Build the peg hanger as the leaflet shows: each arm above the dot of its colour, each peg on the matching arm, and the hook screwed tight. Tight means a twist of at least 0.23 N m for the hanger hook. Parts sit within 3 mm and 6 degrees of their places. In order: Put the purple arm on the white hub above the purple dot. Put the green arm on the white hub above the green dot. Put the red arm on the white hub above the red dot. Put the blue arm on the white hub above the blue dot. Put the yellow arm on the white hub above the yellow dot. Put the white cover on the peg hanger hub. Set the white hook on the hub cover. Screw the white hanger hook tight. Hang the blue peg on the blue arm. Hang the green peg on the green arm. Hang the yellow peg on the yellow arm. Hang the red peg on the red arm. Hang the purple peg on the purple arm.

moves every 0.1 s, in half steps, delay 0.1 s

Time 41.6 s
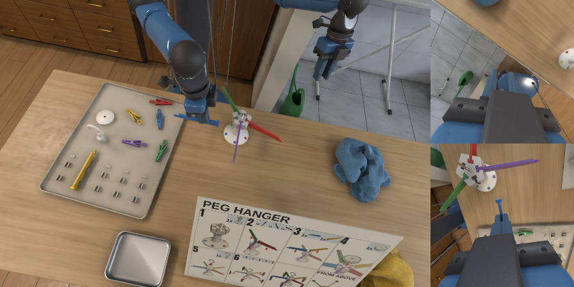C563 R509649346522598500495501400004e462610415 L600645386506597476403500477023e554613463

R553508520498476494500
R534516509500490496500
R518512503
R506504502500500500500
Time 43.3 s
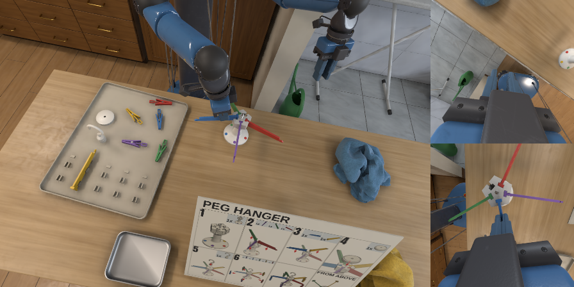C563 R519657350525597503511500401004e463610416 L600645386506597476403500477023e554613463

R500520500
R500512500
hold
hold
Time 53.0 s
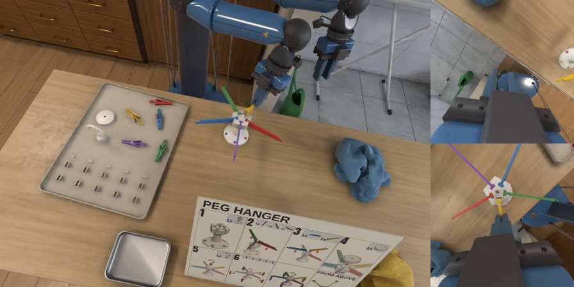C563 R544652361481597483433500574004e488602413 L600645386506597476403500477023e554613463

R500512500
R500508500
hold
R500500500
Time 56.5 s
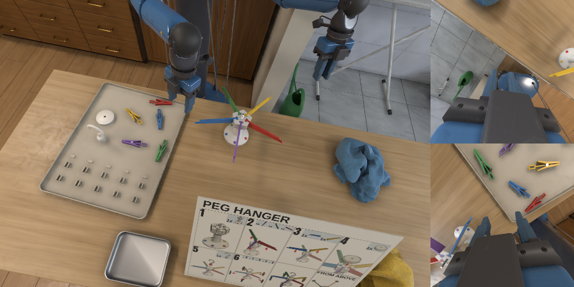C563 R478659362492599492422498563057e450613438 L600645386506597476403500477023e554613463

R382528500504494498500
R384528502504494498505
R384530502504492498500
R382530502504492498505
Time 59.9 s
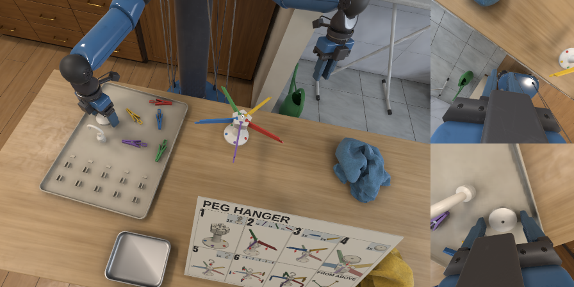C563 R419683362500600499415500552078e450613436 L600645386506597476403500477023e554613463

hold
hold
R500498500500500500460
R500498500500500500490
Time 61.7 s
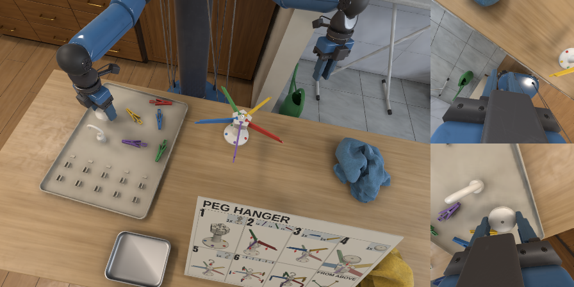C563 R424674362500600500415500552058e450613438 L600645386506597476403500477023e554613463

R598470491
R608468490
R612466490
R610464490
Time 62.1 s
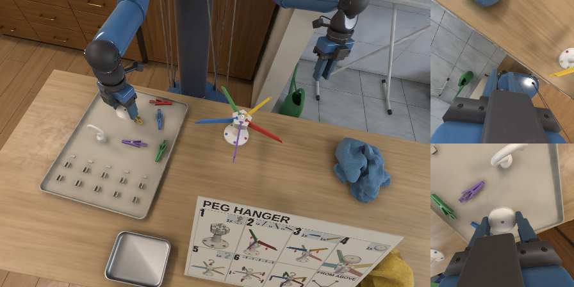C563 R443668360499600500415499552058e450613440 L600645386506597476403500477023e554613463

R610464488
R612464488
R612464488
R612464486
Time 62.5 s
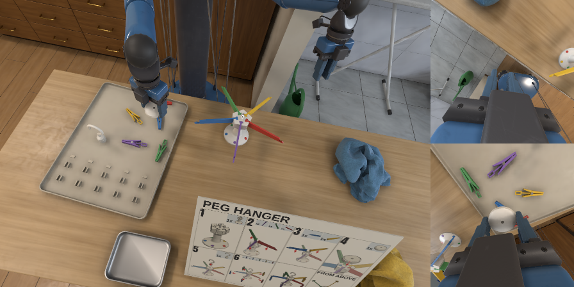C563 R470659358499600500415499552058e451613433 L600645386506597476403500477023e554613463

R614468486
R614472488
R616476488
R616478486
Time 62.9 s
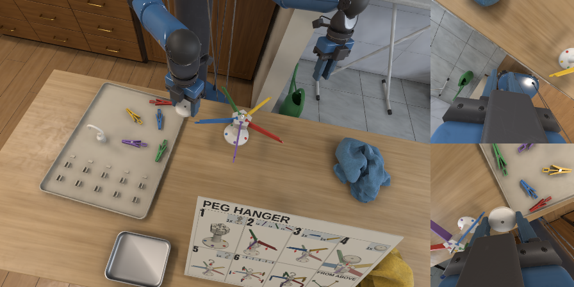C563 R495653355499600500415499552058e459612422 L600645386506597476403500477023e554613463

R616478486
R614480488
R608488490
R596496491
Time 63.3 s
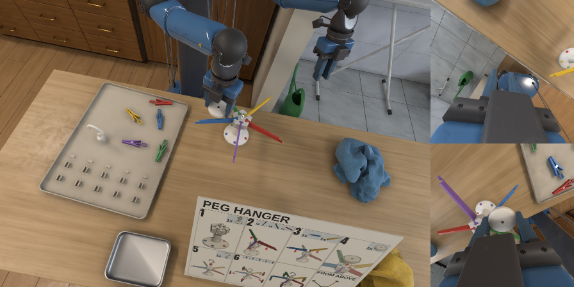C563 R517649353499600500415499552058e469608414 L600645386506597476403500477023e554613463

R572502492
R546506494
R522504497
hold
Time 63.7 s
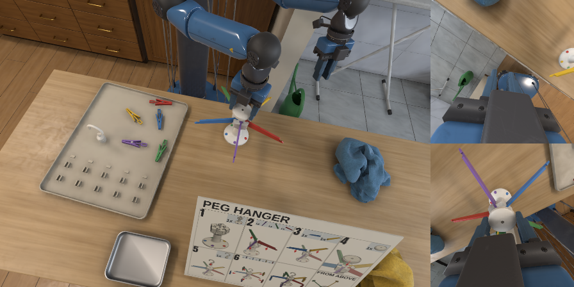C563 R533649351499600500415499552058e478604408 L600645386506597476403500477023e554613463

hold
hold
R498504498
R498508498
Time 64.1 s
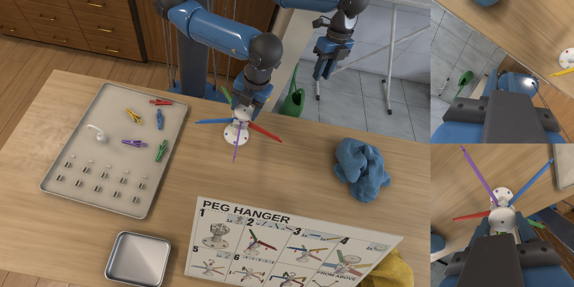C563 R534650351500600500415500552058e479604408 L600645386506597476403500477023e554613463

R500508500
R500506500
R500508500
R498508500
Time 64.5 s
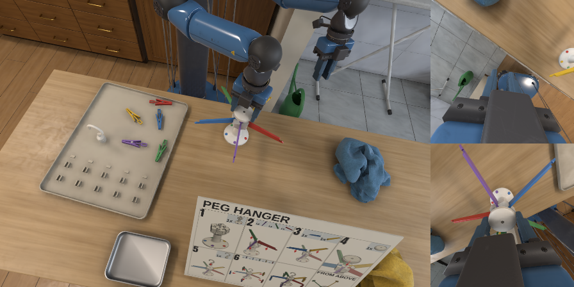C563 R534651351500600500415500552058e478604408 L600645386506597476403500477023e554613463

R500504500
hold
R500500500
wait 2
R500508500
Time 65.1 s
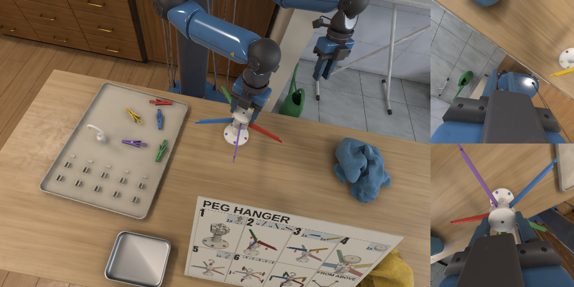C563 R534653351500600500415500552058e478604408 L600645386506597476403500477023e554613463

R500516500
R500520500
R500518500
hold
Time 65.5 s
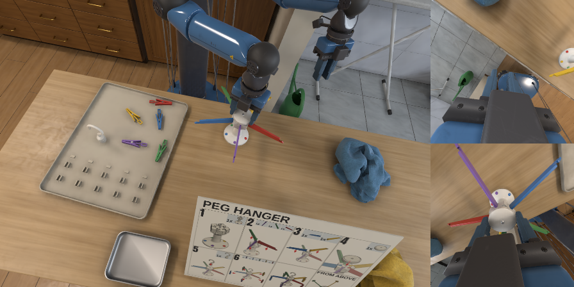C563 R534656351500600500415500552058e478604408 L600645386506597476403500477023e554613463

R500502502
hold
hold
R500502500500500500516
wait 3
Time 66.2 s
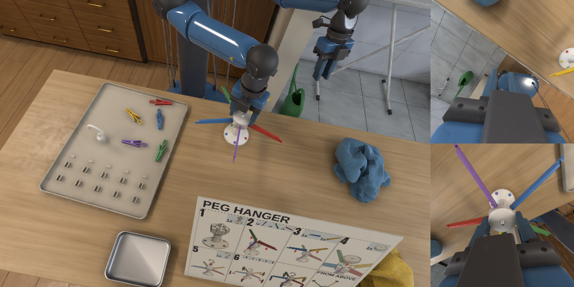C563 R534656351500600500415500552058e478604408 L600645386506597476403500477023e554613463

hold
hold
hold
hold
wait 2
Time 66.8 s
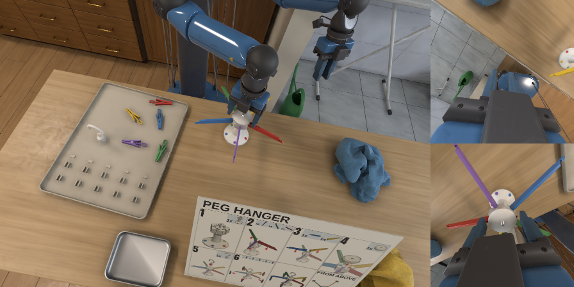C563 R534657351500600500415500552074e478604408 L600645386506597476403500477023e554613463

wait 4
R500496500 L498500500
R500482500 L488502496498508502500
R494466500500498500496 L476504493498520504500
R468458499500486500500 L458506489496534506500
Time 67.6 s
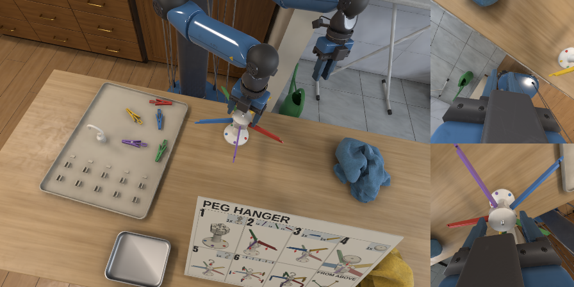C563 R534655351500600500415500552074e478604408 L599645385505597475402500480023e554613463

R438460496500472500490 L439508484492546508500
R408476493500460500500 L423510479488558508500
R388494490500450502489 L413512475482566511500
R378506490502444502500 L409512473478570511500
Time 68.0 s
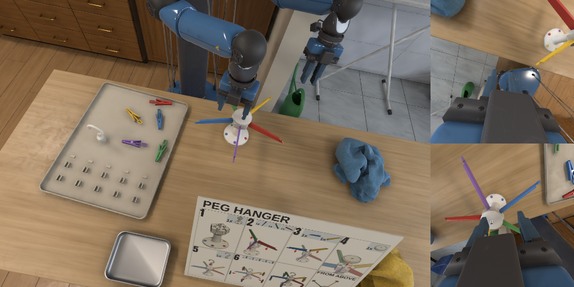C563 R518647350500600499405501530061e469608412 L584648381488595470402493520023e553613466

R378510488500444502496 L409514475476568509500
R380512488500446502500 L419512479474558507500
R382512490500444502496 L433510482476548507500
R380512492500444502500 L453506486480536505500
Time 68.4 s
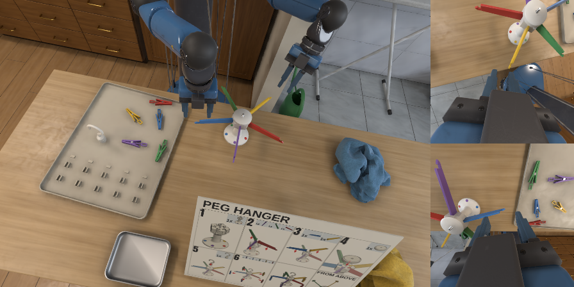C563 R492649347500600500401500489053e458611418 L566651376467588465423496564023e552613468

R378512492500444502496 L470502491486524502500
R378512492500444502500 L484500497
R378512492500446502497 L494500498498502500500
R378510490500446502500
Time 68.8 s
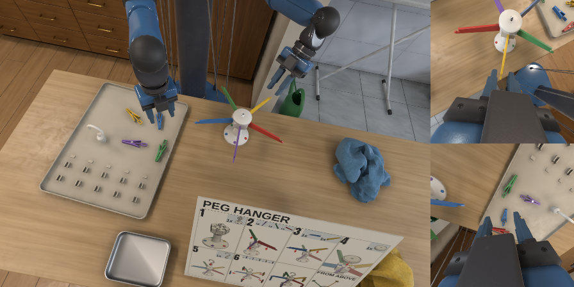C563 R466652345501600500414500449046e452612422 L560651374460584464433501575023e552613468

R378512488500444502496
R380512488500444502500
R382512488500446502497
R394510489498452502500
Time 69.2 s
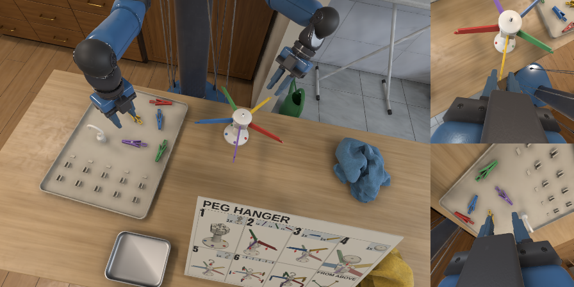C563 R439654343501600500443501418039e447612420 L560651374460584463433501575023e552613468

R412510491498460502500
R436506494500470502500
R456502495500480502500
R478502499500490502500
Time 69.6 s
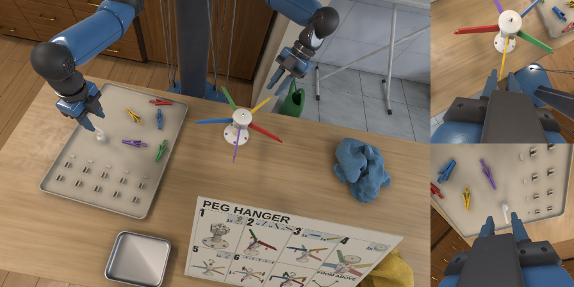C563 R422656341501600500467500406039e444611417 L560651374460584463433501574023e552613468

R494500500500496500503
hold
hold
hold
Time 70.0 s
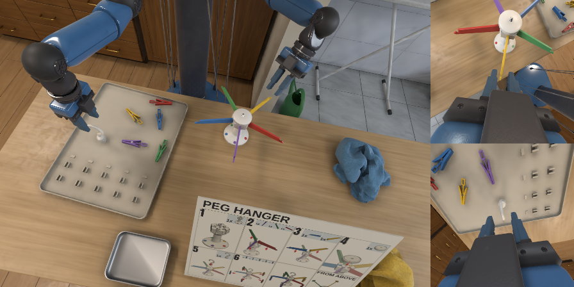C563 R420656341501600500470500405039e444611416 L560651374460584463433501574023e552613468

R500500498500500500503
R500500500500500500503
R500500500500500500503
R500500500500500500496
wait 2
R500498500500500500506
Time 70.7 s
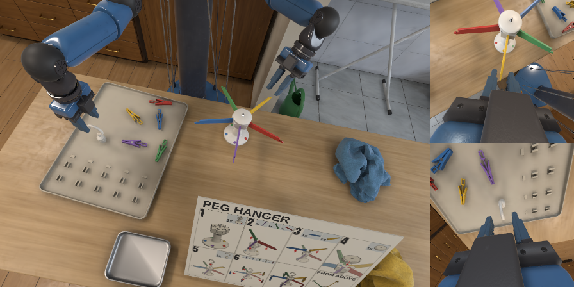C563 R420656341501600500470500405042e444611416 L560651374460584463433501574023e552613468

hold
R500500500
hold
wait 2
R500514502 L494514496
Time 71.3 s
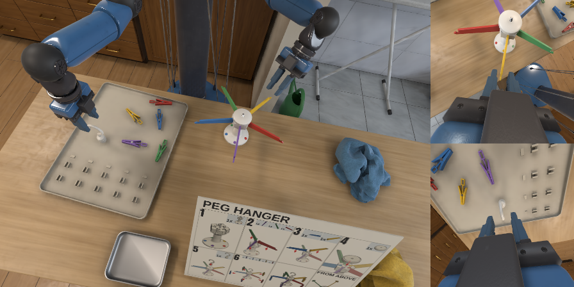C563 R420656341501600500470500405038e444611416 L560651374460584463433501574023e552613468

R500530502 L488528488
R500544502500498500500 L486532486
R500552500 L485530484
R500554500 L486528486
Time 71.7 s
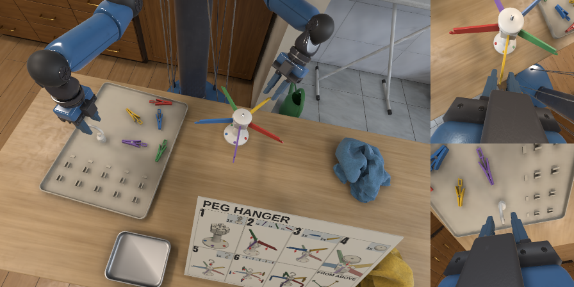C563 R420664341501600500471500404038e444611417 L557657371460584464433501575023e553613468

R500552500 L488522490500500500476
R500542502 L494512494
R502532502 L498504498
R502516502
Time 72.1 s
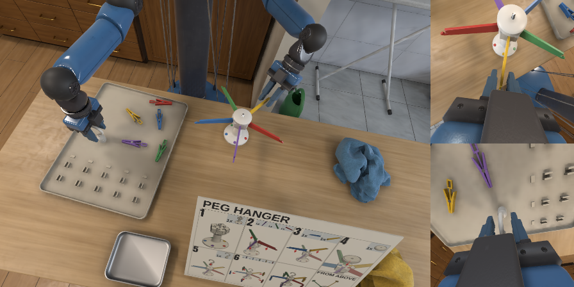C563 R420674341501600500471500404038e444611417 L555661369460584464433501575023e553613467

R500504500
hold
R500500500500500500462
hold
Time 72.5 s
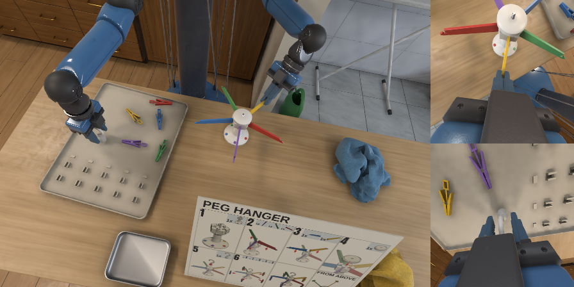C563 R421675341501600500471500404038e444611417 L555661369460584464433501575003e553613467

hold
hold
hold
hold
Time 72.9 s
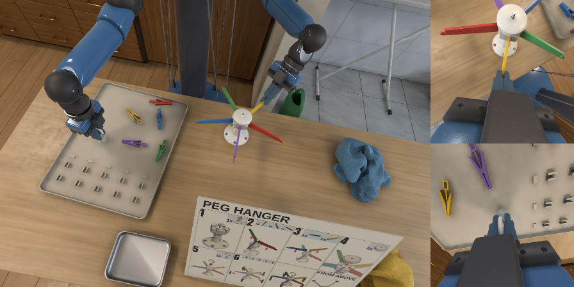C563 R421675341501600500471500404011e444611417 L555661369460584464433501575003e553613467

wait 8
R500496500
R500484500
R500470500
R500464500
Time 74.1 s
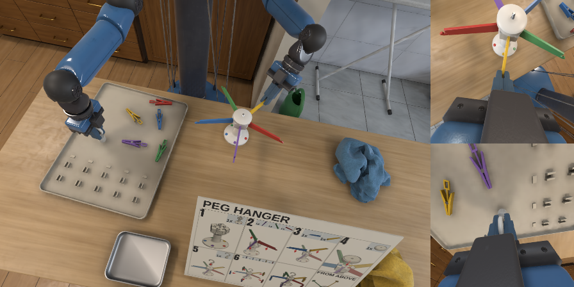C563 R421673341501600500471500404011e444611418 L555661369460584464433501575003e553613467

R500466500
R500480500
hold
hold
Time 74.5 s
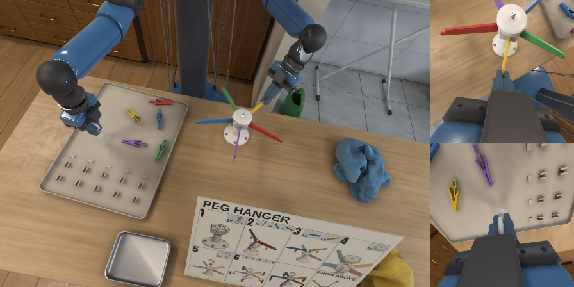C563 R421667341501600500471500404011e444611417 L555661369460584464433501575003e553613467

R514496502500492500500
R530490505500482500500
R550482506500468500500
R570474506500456500500
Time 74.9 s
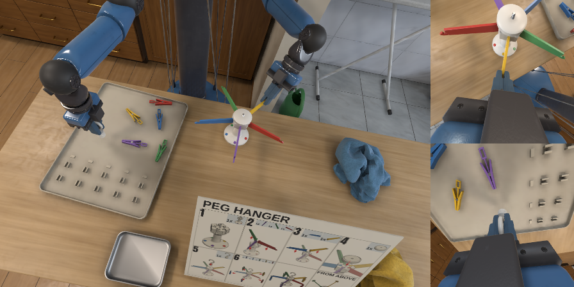C563 R425666342500600500480500402011e446612419 L555661369460584464433501575003e553613467

R592468509500444500500
R606466511500434500500
R612464510500430500500
R614462512500428498500
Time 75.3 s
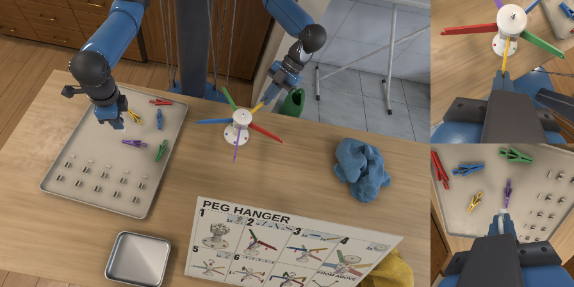C563 R446659344499600500525500403011e450612423 L555661369460584464433501575003e553613467

R616462510502428498500
R618462508500428498500
R616462506496428498500
R616464506494428496500
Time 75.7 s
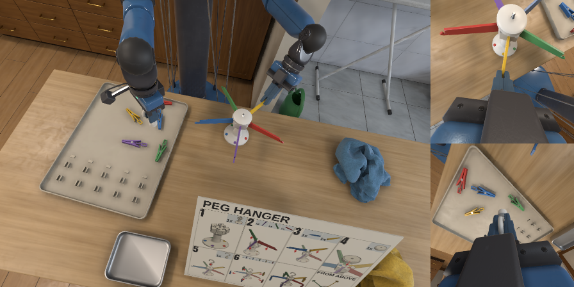C563 R471651346500600499572499430011e454612422 L555661369460584464433501575003e553613467

R618468508494428496500
R620470510494426498500
R620476510496424500500
R622480508498426500500
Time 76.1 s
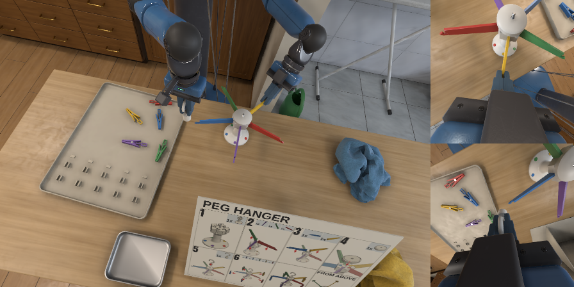C563 R497644348502600495598497480011e462610417 L555661369460584464433501575003e553613467

R622482508498426500500
R616484508500428500500
R602488509502438504500
R584494507506450506500
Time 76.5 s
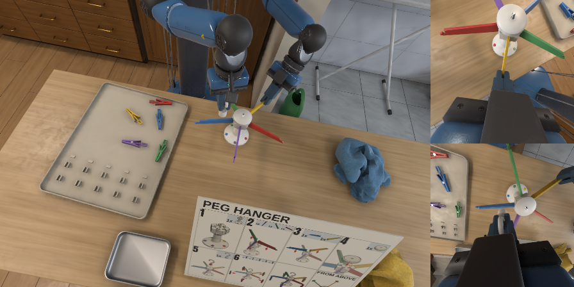C563 R523641350503600496594499534011e474606410 L555661369460584464433501575003e553613467

R556502504506464504500
R532508503504478502500
R516506501502490500500
hold
